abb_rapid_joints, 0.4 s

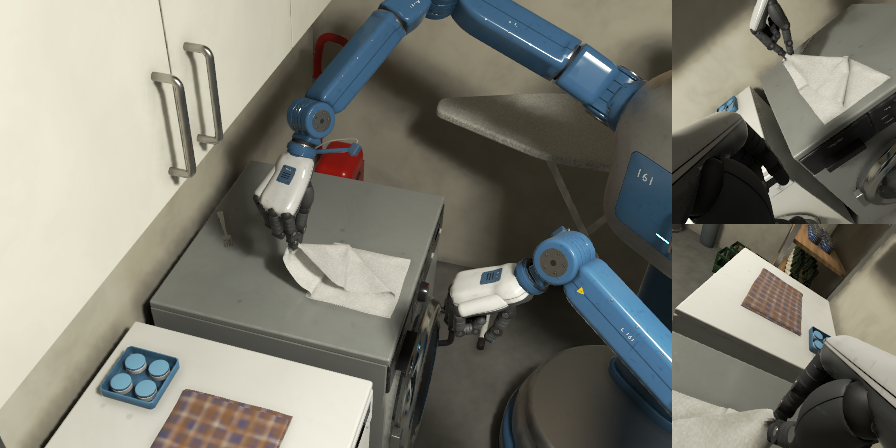R joints -50 134 28 89 138 -28 -25, 823 -390 981, -2 2 -100, 85 53 -1, 0, tips 21 56 177, 23 75 179, 9 64 89, -14 61 80, -31 59 73. L joints 68 38 -63 123 62 -78 32, 628 19 988, 1 -1 -100, -71 71 -1, 26, tips 21 -34 176, 22 -100 178, 9 -62 106, -14 -57 94, -31 -56 85. Torso joints 322. Camera 1300 740 2044, -35 -68 -64, -89 46 0
T_ROB_R: MoveAbsJ [-50.2,133.6,27.9,88.6,137.9,-28.3,-24.6], vmax, fine, tool0;
T_ROB_R: g_MoveTo 0.0;
T_ROB_R: Set_thumb [21.2,55.7,177.2];
T_ROB_R: Set_index [23.2,74.8,178.9];
T_ROB_R: Set_middle [9.2,64.1,89.3];
T_ROB_R: Set_ring [-14.1,61.0,79.7];
T_ROB_R: Set_little [-31.0,59.0,72.5];
T_ROB_L: MoveAbsJ [68.1,38.1,-62.6,122.6,61.6,-78.4,32.2], vmax, fine, tool0;
T_ROB_L: g_MoveTo 25.9;
T_ROB_L: Set_thumb [21.2,-33.7,176.3];
T_ROB_L: Set_index [21.6,-99.8,178.0];
T_ROB_L: Set_middle [8.9,-62.1,105.7];
T_ROB_L: Set_ring [-14.0,-57.1,93.9];
T_ROB_L: Set_little [-30.6,-55.5,84.7];
Set_torso [322.1];

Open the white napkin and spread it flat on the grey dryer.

T_ROB_R: MoveAbsJ [-52.4,139.1,21.5,85.0,129.1,-19.9,-1.6], vmax, fine, tool0;
T_ROB_R: Set_thumb [24.3,86.1,164.5];
T_ROB_R: Set_index [29.1,44.5,166.0];
T_ROB_R: Set_middle [9.2,63.5,89.6];
T_ROB_R: Set_ring [-14.3,61.5,79.3];
T_ROB_R: Set_little [-30.2,58.5,73.1];
T_ROB_L: MoveAbsJ [68.0,38.1,-62.6,122.6,61.6,-78.3,32.2], vmax, fine, tool0;
T_ROB_L: g_MoveTo 26.0;
T_ROB_L: Set_thumb [21.1,-33.6,176.3];
T_ROB_L: Set_index [21.4,-99.7,178.3];
T_ROB_L: Set_middle [8.9,-62.1,105.8];
T_ROB_L: Set_ring [-14.3,-57.1,93.8];
T_ROB_L: Set_little [-30.4,-54.9,84.3];
